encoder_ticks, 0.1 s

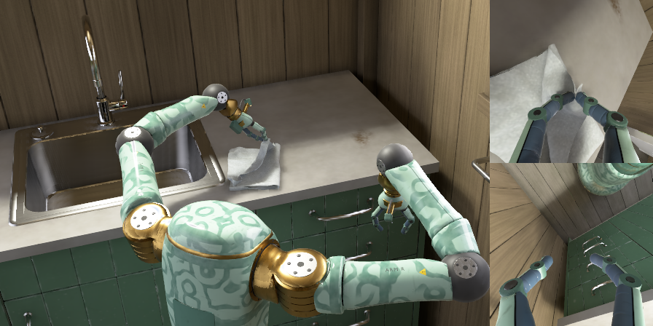R joints 108 72 -70 125 107 -108 -49, 323 -234 994, 10 3 -99, -26 96 0, 36, tips 0 -24 97, 0 23 97. L joints 116 49 -103 71 -60 61 -74, 560 204 980, 41 -47 -78, -13 -88 46, 0, tips 0 9 96, 0 -1 97. Torso joints 272. Camera -764 -604 1856, 71 47 -52, 51 -86 -7
3273,2868,1257,3473,3260,824,1492,36,0,-24,97,0,23,97,3364,2601,881,2859,1363,2737,1206,0,0,9,96,0,-1,97,272

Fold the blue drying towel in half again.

3273,2868,1257,3473,3259,823,1492,36,0,-23,96,0,23,96,3359,2628,895,2856,1393,2720,1261,0,0,3,94,0,7,93,272
